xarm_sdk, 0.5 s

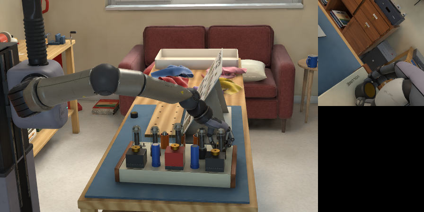R 652 -31 68, 1 6 -100, 98 18 2, 23, tips 12 23 104, 19 58 105, 4 58 104, -8 36 47. Base. Camera 668 -1572 718, -13 94 -31, 99 13 -3
arm.set_servo_cartesian([651.7, -31.0, 67.5, 178.8, -3.2, 100.3])
arm.set_gripper_position(238)
arm.move_thumb(12.2, 22.7, 103.6)
arm.move_index(19.3, 58.0, 104.9)
arm.move_middle(3.9, 57.7, 104.2)
arm.move_ring(-8.3, 35.9, 46.9)
base.move(0.0, 0.0, 0.0)

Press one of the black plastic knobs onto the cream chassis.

arm.set_servo_cartesian([651.6, -30.6, 63.6, 179.5, -3.0, 100.3])
arm.set_gripper_position(91)
arm.move_thumb(13.1, 30.6, 101.8)
arm.move_index(19.6, 53.5, 104.1)
arm.move_middle(4.8, 53.7, 103.6)
arm.move_ring(-8.3, 35.4, 47.2)
